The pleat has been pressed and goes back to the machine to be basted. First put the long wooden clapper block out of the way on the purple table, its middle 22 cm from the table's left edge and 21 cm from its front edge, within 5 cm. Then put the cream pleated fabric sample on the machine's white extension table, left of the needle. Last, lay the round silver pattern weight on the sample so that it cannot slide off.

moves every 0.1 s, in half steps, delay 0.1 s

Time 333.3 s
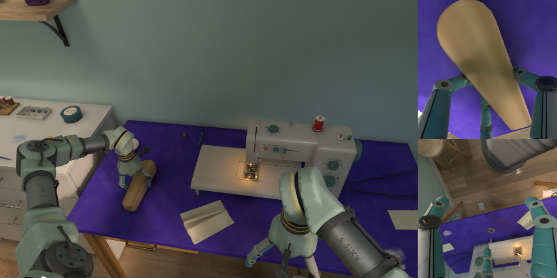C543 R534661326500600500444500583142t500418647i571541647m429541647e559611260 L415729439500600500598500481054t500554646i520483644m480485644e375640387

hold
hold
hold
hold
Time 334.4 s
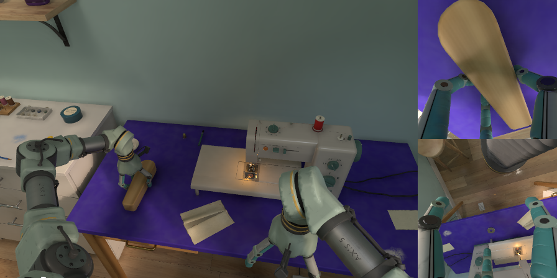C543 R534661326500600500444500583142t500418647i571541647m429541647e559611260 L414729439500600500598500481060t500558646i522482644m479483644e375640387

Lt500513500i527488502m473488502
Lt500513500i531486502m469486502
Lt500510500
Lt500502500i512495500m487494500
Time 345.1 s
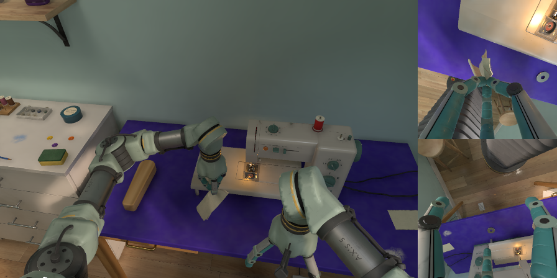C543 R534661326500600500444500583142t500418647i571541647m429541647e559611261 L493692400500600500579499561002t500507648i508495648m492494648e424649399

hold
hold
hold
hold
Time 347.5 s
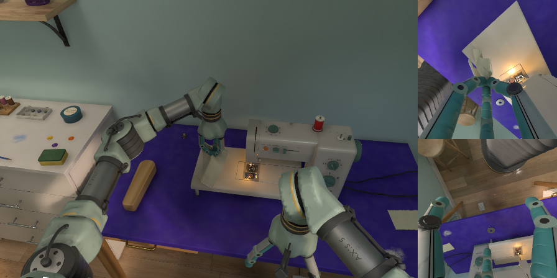C543 R534661326500600500444500583142t500418647i571541647m429541647e559611261 L495681434500600500527499596001t500507648i508495648m492494648e434635399

L509562578519492491500
L508582574520498489500
L508590565520500489500
L509588559519500491500
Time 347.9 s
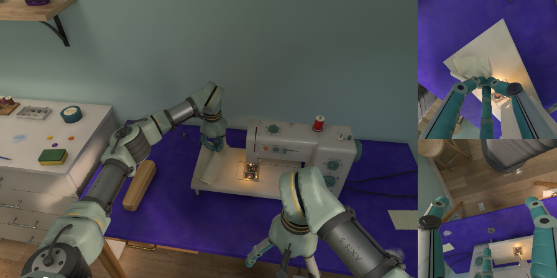C543 R534661326500600500444500583142t500418647i571541647m429541647e559611261 L497692447505599510523489597001t500507648i508495648m492494648e437642398

L509576552517500492500
L509566548517500492500
L509558543514500493500
L510552537513500495500
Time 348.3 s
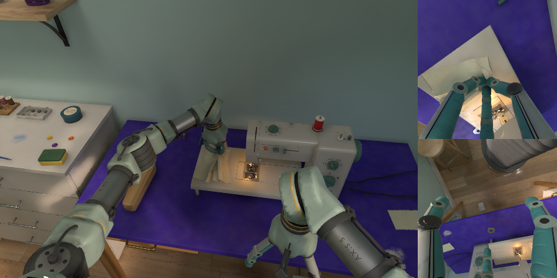C543 R534661326500600500444500583142t500418647i571541647m429541647e559611260 L499705456509598518523480595001t500507648i508495648m492494648e441649397

L506534525
L504516511
L499502502503500499500
hold
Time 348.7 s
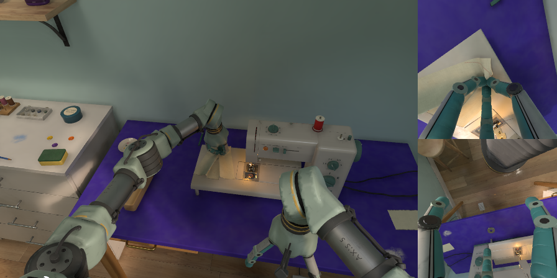C543 R534661326500600500444500583142t500418647i571541647m429541647e559611260 L500709460510597522522476595001t500507648i508495648m492494648e444651396

hold
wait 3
L499494493
hold
hold
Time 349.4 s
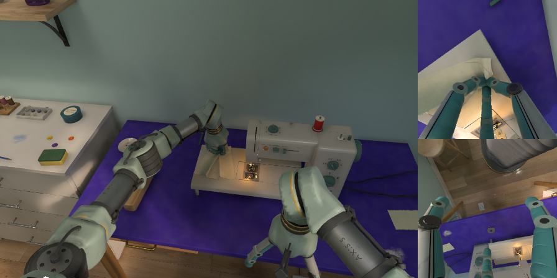C543 R534661326500600500444500583142t500418647i571541647m429541647e559611261 L500709460511597522522476595001t500507648i508495648m492494648e444651396

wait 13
Lt500483490i480512485m518512486
Lt500497495i493505493m506505493
L498496495t500512498i508496498m492497498
Lt500516499i513493499m487495499
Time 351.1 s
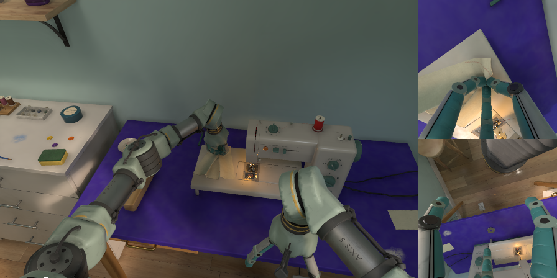C543 R534661326500600500444500583142t500418647i571541647m429541647e559611261 L500709460511597522522476595007t500512645i510495645m490494645e443651396

Lt500518501i515491501m485493502
Lt500509501i510494501m491495501
Li504498501
Lt500499500
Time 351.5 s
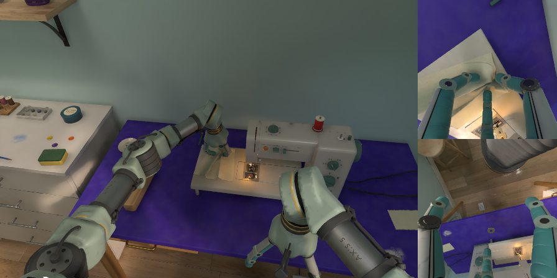C543 R534661326500600500444500583142t500418647i571541647m429541647e559611261 L500709460511597522522476595034t500525647i522487647m479488646e443651396

L498482495i499500500
L497456492
L497434492
L498424495
L499436497
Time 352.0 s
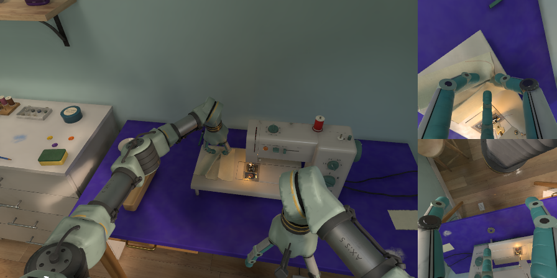C543 R534661326500600500444500583142t500418647i571541647m429541647e559611261 L499703459511597522522476594033t500524646i521487647m479487646e442647397

hold
L500482496
hold
hold
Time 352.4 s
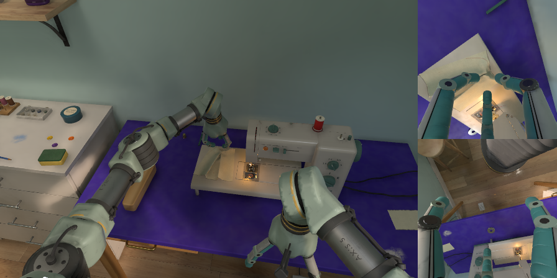C543 R534661326500600500444500583142t500418647i571541647m429541647e559611261 L500697459511597522522476595033t500524646i521487646m479487646e442645397

L500490467498494499500t500505500i504498500m496498500
L498486436496486498500t500513500i512494500m489494500
L498486398494476499500t500520500i517490500m483490500
L495490375492468499500
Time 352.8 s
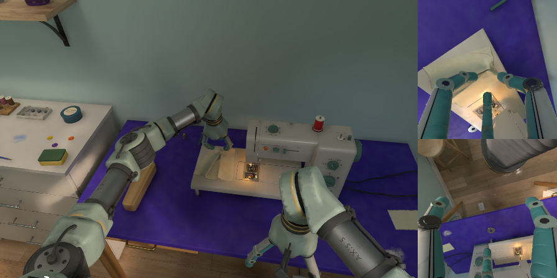C543 R534661326500600500444500583142t500418647i571541647m429541647e559611261 L500696452510597521516477596055t500536647i530482647m470482646e436645398

L495494360491464500500m491495500
L496498353489462500500i504498500
L507504354489462500500
L522508354487460499500
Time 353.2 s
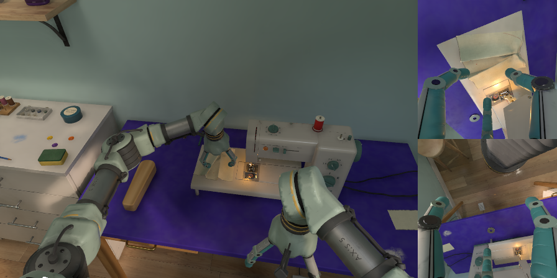C543 R534661326500600500444500583142t500418647i571541647m429541647e559611260 L499696430506598519497482598074t500545646i539478647m461478646e428647399

L547512366487458499500
L573514377487456501500e577506489
L596520394487456501500e607502482
L612526408488456501500e622500474
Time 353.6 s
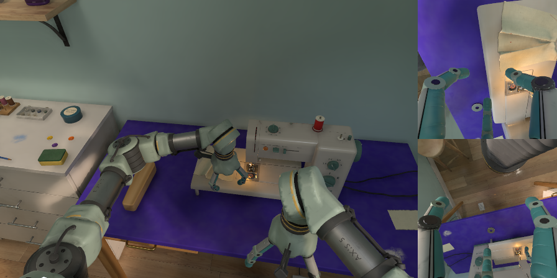C543 R534661326500600500444500583142t500418647i571541647m429541647e559611261 L511699408502599512470489595074t500545646i539477647m461478646e437649398

L624530424489458500500e635508462
L632532436489460500500
L635534444490462498500e643510440
L635536449490464498500
